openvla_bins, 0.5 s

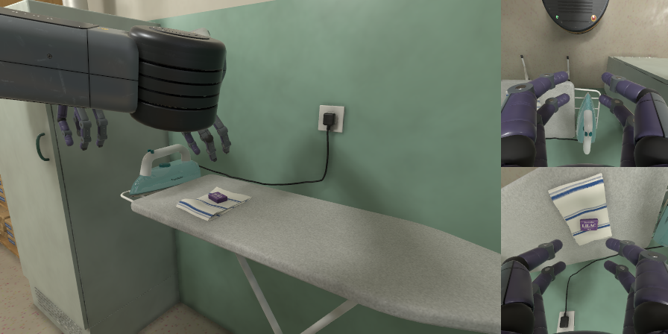R -114 -52 859, 29 83 47, -60 -23 77, 72, tips 22 -46 176, 22 46 176, -22 46 176, -22 -46 176. L -459 -73 840, -1 96 28, -82 -17 55, 55, tips 22 37 176, 22 -37 176, -22 -37 176, -22 37 176. Camera 1240, 1 -96 -27

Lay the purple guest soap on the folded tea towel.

done
